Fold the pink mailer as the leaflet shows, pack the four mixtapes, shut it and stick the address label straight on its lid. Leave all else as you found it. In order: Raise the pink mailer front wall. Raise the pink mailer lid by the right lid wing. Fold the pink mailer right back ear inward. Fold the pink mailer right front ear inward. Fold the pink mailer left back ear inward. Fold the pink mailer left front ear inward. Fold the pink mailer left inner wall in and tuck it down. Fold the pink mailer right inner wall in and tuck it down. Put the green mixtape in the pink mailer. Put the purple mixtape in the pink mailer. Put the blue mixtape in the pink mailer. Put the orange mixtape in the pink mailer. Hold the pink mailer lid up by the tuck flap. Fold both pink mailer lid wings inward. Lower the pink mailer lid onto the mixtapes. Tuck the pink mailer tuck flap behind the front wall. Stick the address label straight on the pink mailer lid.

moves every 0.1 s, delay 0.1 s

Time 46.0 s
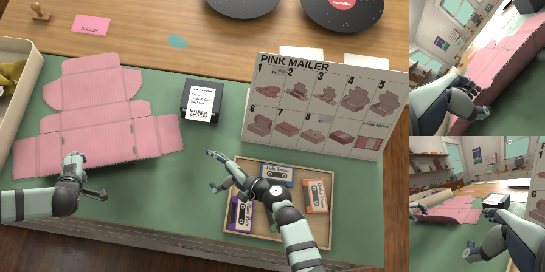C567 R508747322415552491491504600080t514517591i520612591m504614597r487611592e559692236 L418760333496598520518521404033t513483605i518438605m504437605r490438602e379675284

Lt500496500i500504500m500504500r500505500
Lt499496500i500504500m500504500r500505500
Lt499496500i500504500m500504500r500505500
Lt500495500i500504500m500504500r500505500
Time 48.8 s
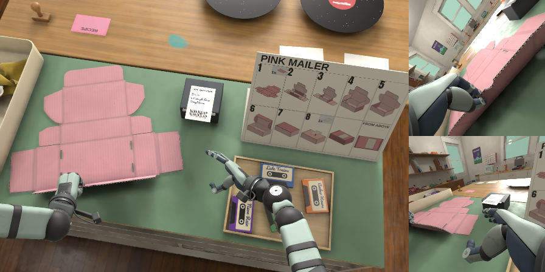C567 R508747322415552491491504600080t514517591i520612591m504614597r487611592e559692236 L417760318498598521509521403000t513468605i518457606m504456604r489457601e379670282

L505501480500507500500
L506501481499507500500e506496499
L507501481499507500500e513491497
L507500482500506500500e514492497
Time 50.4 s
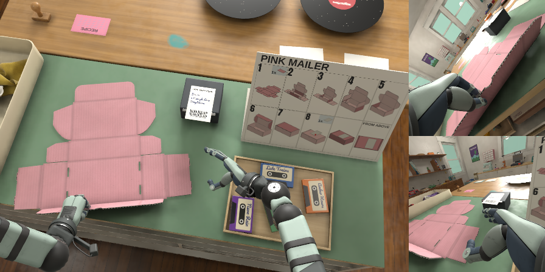C567 R505746325412546489494512599080t514517591i520612591m504614597r487611592e557691241 L423761304501598521492522403000t513467605i517456606m504457604r489457601e389666280

R487493513488506509500 Le509494496
R488494513489506508500 L499500496
R488495512488505508500 L499500496501499500500
R489495511488505509500 L499500496
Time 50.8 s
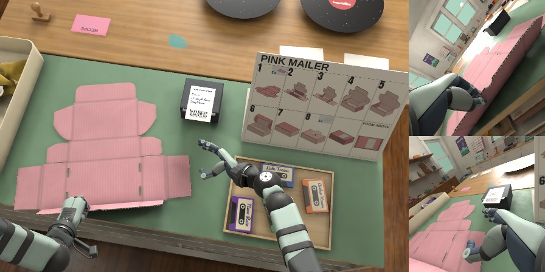C567 R500743332406532490499529596080t514517591i520612591m504614597r487611592e554692247 L423761303501598522493522403000t513467605i517456606m504456604r489457601e393664279

R489494511488505509500 L499501497
R490495511488505508500 L499501497t500483493
R490496512488505508500 L499501497
R490497513488506509500 L499502496501500500500
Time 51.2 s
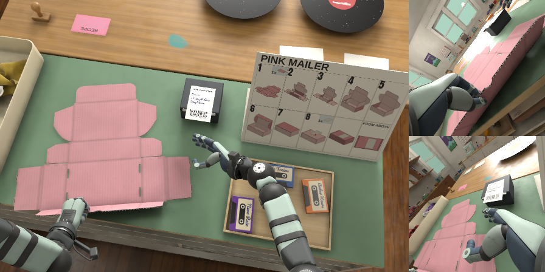C567 R496741337402518492501546589080t514517591i520612591m504614597r487611592e551693252 L423761303501597523493523403000t513467605i517456606m504456604r489457601e394664279

R491497512489506509500 L499502496e510499497
R492498511489505508500 Le510496496
R493499510488505508500 L499501497
R491499511488505509500 L499502497e508499498
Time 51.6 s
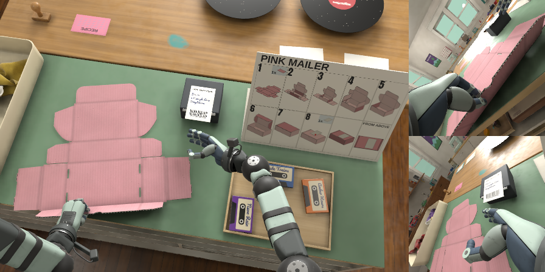C567 R493740343400504498501561579080t514517591i520612591m504614597r487611592e548696256 L423761302501597524493524403000t513467605i517456606m504456604r489457601e399663277

R492500511488505509500 L499502496500499499500e508501498
R494500511488506508500 L499502496
R495501510489506508500 L500503496500500500500
R494500511489506508500 L499503496
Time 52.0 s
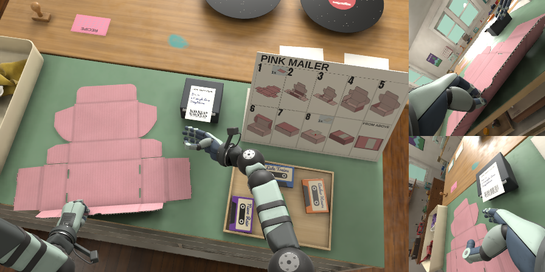C567 R490740348401492506498574567080t514517591i520612591m504614597r487611592e545699259 L423762301501597525495525403000t513467605i517456606m504456604r489457601e402664277

R495501511488506508500 L499503496500500500500t499484494i500510496
R495502511488506508500 L499503496500500500500
R494503510488506508500 L499503495500500500500
R495503510488506508500 L499504495
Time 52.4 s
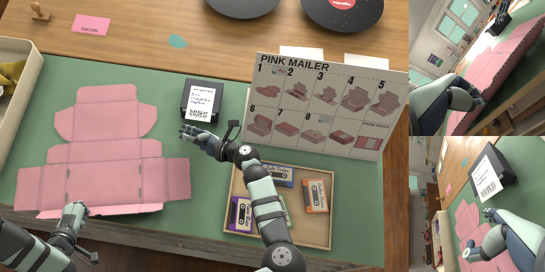C567 R488741353403481517493584553080t514517591i520612591m504614597r487611592e542702262 L423762301501597526495526404000t513467605i518456606m504456604r489457601e405665276

R496503509488506508500
R497503509489507508500 L499505496500500500500
R497503510489507508500 L498505495
R497504510488506508500 L499506495
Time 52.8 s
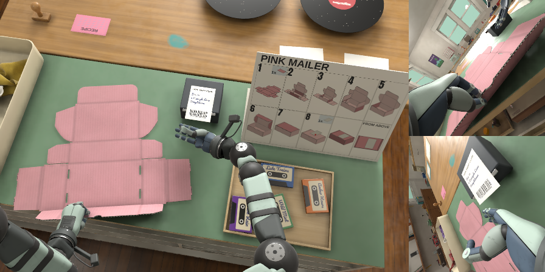C567 R487742358408474530487591539080t514517591i520612591m504614597r487611592e540706265 L423762300501596528495528404000t513467605i518456606m504456604r489457601e408666276

R496505511488506508500 L499506495499499500500
R496506511488506508500 L499507495
R498506511488506508500 L499508494
R499505508490505506500
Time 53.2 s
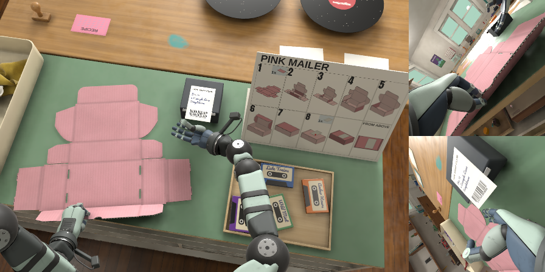C567 R486744364415469543478595524080t514517591i520612591m504614597r487611592e535709268 L423763299501596529496529404000t513468605i518455606m503455604r489457601e411667275

R498504506492504505500 L498507495
R499503503496503503500 L498506496498500500500
R498501501
hold
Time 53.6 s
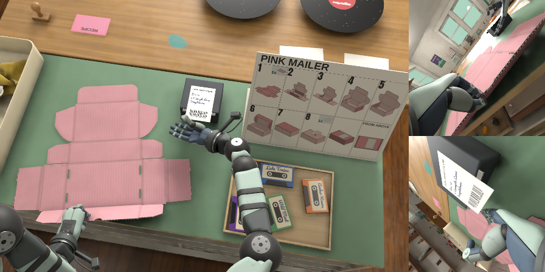C567 R487747366419468550473595516080t514517591i520612591m504614597r487611592e534711268 L423763298501596529496529404001t512468605i518455606m503454605r489457601e412668275

R498499499500500500500 L498506497498500500500
R499499499
hold
Lt499493498i500505499m500501500
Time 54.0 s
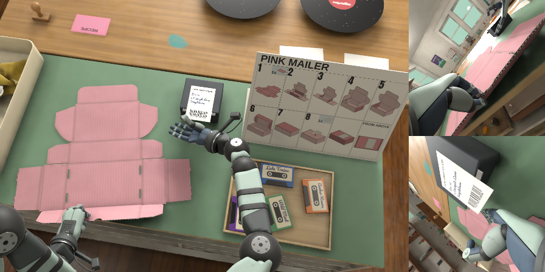C567 R486746366419468550473595516080t514517591i520612591m504614597r487611592e534711268 L423763298501596529496529405001t512468605i518455606m503454605r489457601e413668275

Lt500506500i500501500m500501500
Lt499512501m500501500
Lt498513501i500501500m500500499
Lt498512500m500499500
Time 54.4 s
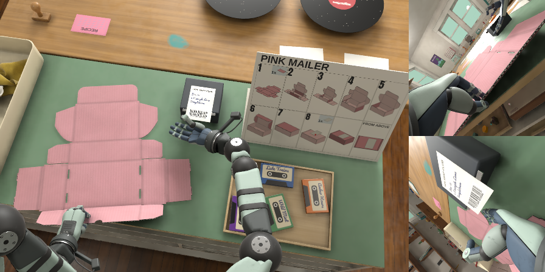C567 R486747366419468550473595516080t514517591i520612591m504614597r487611592e534711268 L422764298501596528496528404010t512478606i518455606m503455605r489457601e412669275

Lt498512500
Lt498512499r500499500
Lt497513499
hold
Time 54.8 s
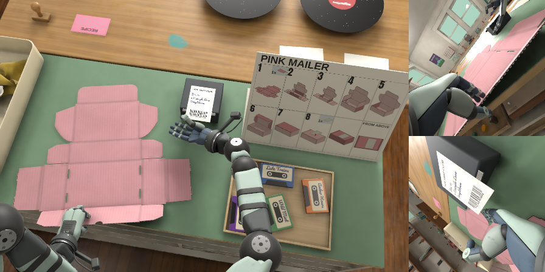C567 R486746366419468550473595516080t514517591i520612591m504614597r487611592e534711268 L422765298501596527496527404025t510492606i518455606m503454605r489457601e412669275

Lt498506499
Lt499505499
Lt499505499
hold
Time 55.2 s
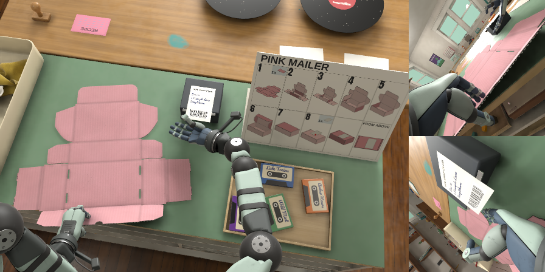C567 R486746366419468550473595516080t514517591i520612591m504614597r487611592e534711268 L422765298501596527496527404034t508501605i518455606m503454605r489457601e412669275

Lt500503500
L500501499t500503500
L500503499t500504499
L500505499
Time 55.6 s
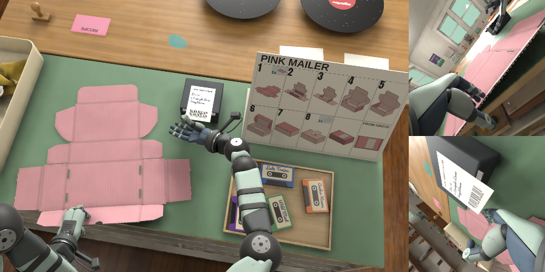C567 R486746366419468550473595516080t514517591i520612591m504614597r487611592e534711268 L422765298501596527496527404038t507505604i518455606m503454605r489457601e412669275

L499505500
hold
L499501499
hold
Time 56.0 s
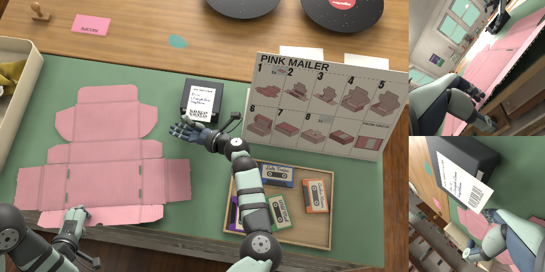C567 R486746366419468550473595516080t514517591i520612591m504614597r487611592e534711268 L422766298501596527496527404041t507508603i518455606m503454605r489457601e412670276

hold
L498496501497498500500
L499491503494497500500
L499489504492497500500
L500489505491497500500
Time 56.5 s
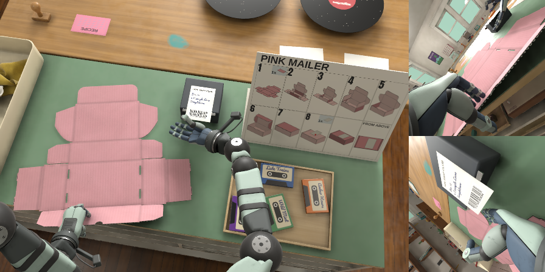C567 R486747366419468550473595516080t514517591i520612591m504614597r487611592e534711268 L422764299500598522498522402041t507508603i518455606m503454605r489457601e403664277

L500491506490497500500
L500492507490498499500t500499500
L499495505493500499500t500498501
hold
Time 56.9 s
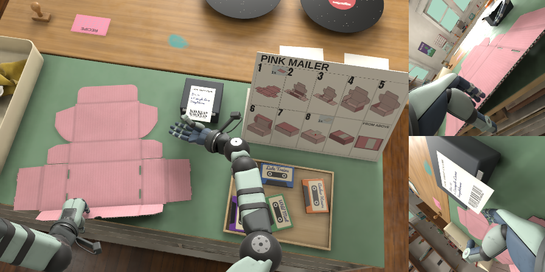C567 R486746366419468550473595516080t514517591i520612591m504614597r487611592e534711268 L422761302500600508502508400040t507507603i518455606m503454605r489457601e390659277

L499499499500500500500
Lt500498500
hold
Lt505500500i500503499m500501500r500500501
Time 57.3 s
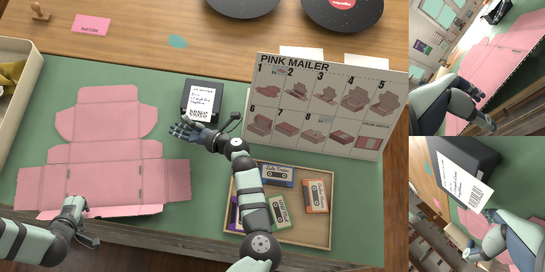C567 R486746366419468550473595516080t514517591i520612591m504614597r487611592e534711268 L422761302500600507502507400038t507505604i518455606m503454605r489457601e389659277

Lt505497500m500504500r500501501
L499501498t504495500
L499501498501500500500t502495500
Lt501495500r500501500
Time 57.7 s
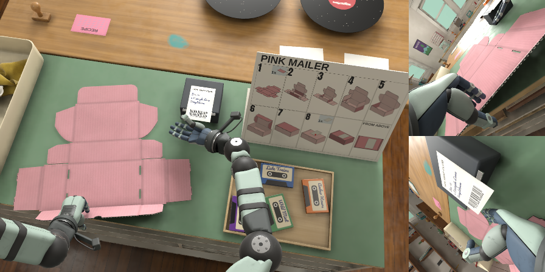C567 R486746366419468550473595516080t514517591i520612591m504614597r487611592e534711268 L422761302500600507502507400031t512501604i518458605m503457605r489457602e390659277

L498500498501500500500t500493500
Lt500493500
L498500498501500500500t500491500
L499500498t500490500
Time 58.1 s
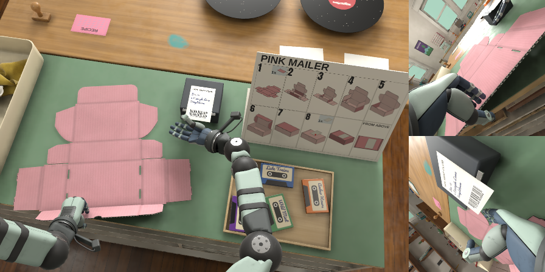C567 R486746366419468550473595516080t514517591i520612591m504614597r487611592e534711268 L422761302500600509502509400022t513492604i518458605m503458605r489458602e391660277

L499501497501500500500t500489500
Lt500489500
L499501498501500500500t500490500
Lt500491500
